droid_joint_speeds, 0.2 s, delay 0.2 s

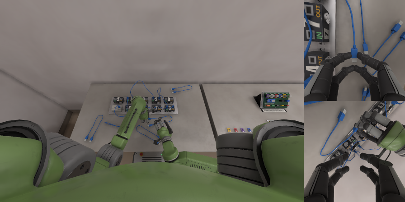R joints -76 -67 44 104 -40 -77 69, 323 -65 155, 86 13 -49, 28 69 67, 27, tips 18 -21 147, 18 22 147, -18 22 147, -18 -22 147. L joints -21 -31 57 68 47 -115 63, 376 45 60, -4 -14 -99, -100 -5 5, 8, tips 19 11 145, 18 -13 145, -18 -5 145, -18 5 145. Torso joints 813. Base. Head 0 60. Camera 97 -1 843, 50 0 -87, 0 -100 0

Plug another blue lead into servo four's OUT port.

[0.19, 0.04, 0.00, 0.04, 0.04, 0.23, -0.30, 0.78, 0.000, 0.000, 0.000, 0.000, 0.000, 0.000, 0.000, 0.000, 0.000, 0.000, 0.000, 0.000, 0.68, 0.01, 0.14, -0.17, 0.87, -0.49, -0.66, 1.00, 0.000, 0.000, 0.000, 0.000, 0.000, 0.000, 0.000, 0.000, 0.000, 0.000, 0.000, 0.000, -0.012, 0.000, 0.000, 0.00, 0.00, 0.00]
